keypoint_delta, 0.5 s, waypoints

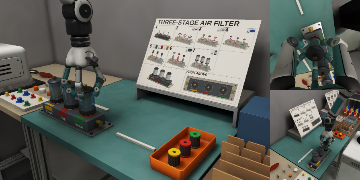R -171 262 739, 0 100 0, -92 0 38, 60, tips 0 -38 147, 36 -12 146, 22 31 147, -22 31 147, -36 -11 146. Base. Camera 391, -1 33 94, 100 3 0

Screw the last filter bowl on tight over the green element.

R500500499490501503509501499t500505500i496502500m497496500r503496500l504501500 B500500500
